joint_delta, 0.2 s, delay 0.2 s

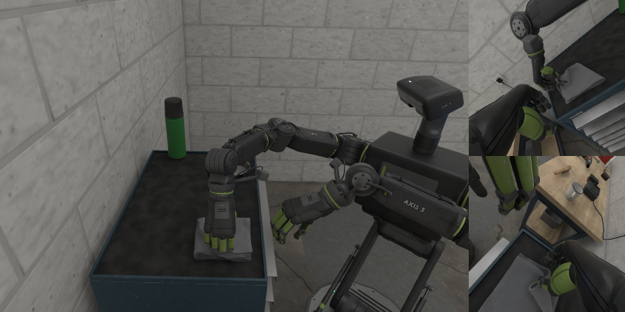R joints 113 27 -113 44 124 -79 -31, 620 -252 70, -21 -20 -96, 67 68 -29, 25, tips 15 28 124, 21 68 125, 4 68 125, -12 64 122, -27 66 109. L joints 106 10 -82 80 81 -62 32, 537 -120 132, 12 -12 -99, -71 68 -17, 28, tips 15 -25 124, 21 -68 126, 4 -68 125, -12 -69 122, -28 -71 109. Torso joints 348. Camera 1040 188 673, -61 -62 -49, -72 70 2

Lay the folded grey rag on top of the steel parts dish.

R526554517582494546536505t500496500i500501500m500502500r500506500l500505500 L499500500498501500498499t500500500i500500500m500500500r500500500l500500500
